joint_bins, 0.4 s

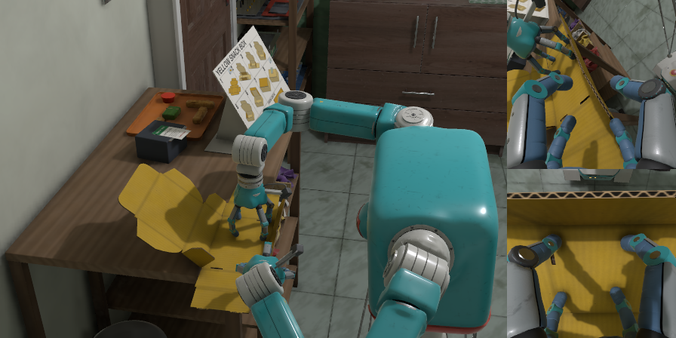R joints 92 31 -68 97 91 -95 37, 429 -35 16, 1 0 -100, 69 73 1, 81, tips 0 -52 124, 51 0 124, 0 43 124, -56 0 124. L joints 24 72 -12 134 -68 53 -128, 347 177 62, 12 -85 -51, -99 -9 -8, 60, tips 0 37 123, 37 0 123, 0 -37 123, -42 0 122. Torso joints 320. Base. Camera 121 1248 953, 20 -84 -51, -98 -22 -2

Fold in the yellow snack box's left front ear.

129 127 128 128 128 128 129 210 128 126 128 133 128 127 128 132 127 124 128 128 177 102 98 93 116 141 138 122 128 128 128 128 128 128 128 128 128 131 128 129 128 128 128 128
